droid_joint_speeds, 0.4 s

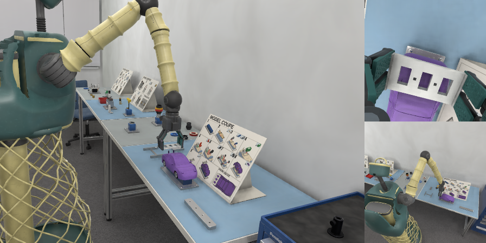R joints 134 11 -38 122 -123 24 11, 494 -551 971, 1 1 -100, 98 -17 0, 90. Torso joints 756. Base. Camera -289 -1691 1472, 58 78 -26, 81 -58 6

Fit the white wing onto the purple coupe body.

[-0.03, 0.05, 0.00, -0.03, 0.01, -0.01, -0.03, 0.28, 0.000, 0.000, 0.000, 0.000]
